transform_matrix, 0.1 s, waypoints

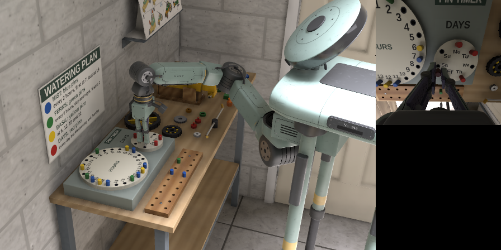R 690 119 108, -1 0 -100, 25 -97 0, 10. Base. Camera -244 1309 1045, 46 -73 -51, -84 -54 2
matrix: 0.968 0.250 -0.009 0.690 0.250 -0.968 0.002 0.119 -0.009 -0.005 -1.000 0.108; gripper: 0.010
base: 0.000 0.000 0.000

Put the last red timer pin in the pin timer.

matrix: 0.968 0.250 -0.003 0.690 0.250 -0.968 -0.001 0.119 -0.003 0.000 -1.000 0.101; gripper: 0.000
base: 0.000 0.001 0.000
